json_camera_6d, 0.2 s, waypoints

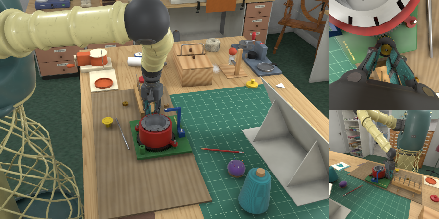R -53 18 1432, -1 81 58, -95 -19 25, 24. Base. Camera 919, 0 -81 -58
{"arm": {"position": [-0.053, 0.018, 1.432], "rotation": [-0.320, 0.550, -0.772, -0.947, -0.195, 0.254], "gripper": 0.024}, "base": [0.000, 0.000, 0.000]}

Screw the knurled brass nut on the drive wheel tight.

{"arm": {"position": [-0.051, 0.019, 1.431], "rotation": [-0.521, 0.494, -0.696, -0.853, -0.313, 0.417], "gripper": 0.021}, "base": [0.000, 0.000, 0.000]}
